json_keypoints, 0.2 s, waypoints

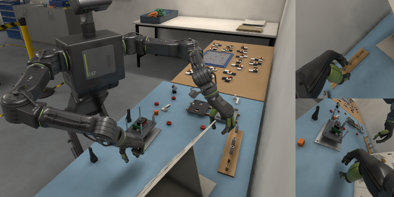R 505 -107 58, 0 0 -100, -8 100 0, 30, tips 15 25 125, 24 70 125, 7 70 126, -10 40 66, -21 39 60. L 651 228 115, 0 0 -100, -97 -23 0, 27, tips 15 -26 124, 24 -68 125, 6 -68 125, -10 -40 66, -22 -39 59. Base. Camera 1047 -435 673, -69 53 -50, 61 79 -2
{"right": {"points": [505.2, -106.9, 178.0, 507.0, -131.7, 58.0, 502.8, -82.1, 58.0], "thumb": [14.6, 24.8, 124.8], "index": [23.8, 69.6, 125.4], "middle": [6.5, 69.7, 125.7], "ring": [-9.8, 40.3, 65.8], "little": [-21.4, 39.3, 59.5]}, "left": {"points": [650.3, 227.6, 235.4, 627.8, 222.8, 115.3, 673.6, 233.5, 115.5], "thumb": [15.1, -25.8, 124.1], "index": [23.8, -67.6, 125.4], "middle": [6.5, -68.1, 125.0], "ring": [-9.9, -40.2, 65.8], "little": [-21.6, -38.8, 59.4]}, "base": [0.0, 0.0, 0.000]}

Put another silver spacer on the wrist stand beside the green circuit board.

{"right": {"points": [505.1, -107.2, 177.7, 506.8, -132.0, 57.7, 502.6, -82.2, 57.7], "thumb": [14.7, 24.6, 124.8], "index": [23.8, 69.7, 125.4], "middle": [6.4, 70.0, 125.6], "ring": [-9.8, 40.5, 65.6], "little": [-21.3, 39.3, 59.0]}, "left": {"points": [679.9, 240.4, 216.0, 657.6, 235.5, 95.9, 703.4, 246.2, 96.2], "thumb": [15.3, -25.5, 123.8], "middle": [6.8, -67.9, 125.0], "ring": [-9.9, -40.2, 65.9], "little": [-20.5, -38.6, 59.5]}, "base": [0.1, 0.1, 0.000]}
